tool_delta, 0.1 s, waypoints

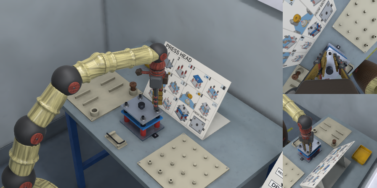R 53 1325 1475, 0 100 0, -19 0 -98, 25. Base. Camera 1470, -1 65 76, 100 1 0

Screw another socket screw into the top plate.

R488490486500500429500 B500499500
